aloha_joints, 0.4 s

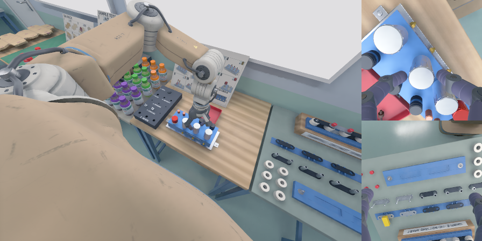R joints 131 2 136 76 52 50 101, 452 -433 274, 0 0 -100, 0 100 0, 126, tips 0 -74 146, 0 74 147. L joints 93 30 -111 107 -71 -3 144, 355 223 69, 0 0 -100, -92 38 0, 39, tips 0 28 146, 0 -28 146. Torso joints 616. Base. Head 44 55. Camera 69 50 584, 41 40 -82, 70 -72 0
[1.629, 0.516, -1.936, 1.875, -1.231, -0.060, 2.518, 0.31, 0.000, 0.028, 0.146, 0.000, -0.028, 0.146, 2.286, 0.040, 2.375, 1.333, 0.910, 0.872, 1.767, 1.00, 0.000, -0.074, 0.146, 0.000, 0.074, 0.147, 0.616, 0.000, 0.000, 0.000, 0.769, 0.961]

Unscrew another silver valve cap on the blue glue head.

[1.685, 0.500, -2.000, 1.888, -1.183, -0.025, 1.958, 0.31, 0.000, 0.027, 0.146, 0.000, -0.027, 0.146, 2.299, 0.043, 2.377, 1.327, 0.915, 0.889, 1.773, 1.00, 0.000, -0.074, 0.146, 0.000, 0.074, 0.147, 0.611, 0.000, 0.000, 0.000, 0.769, 0.961]
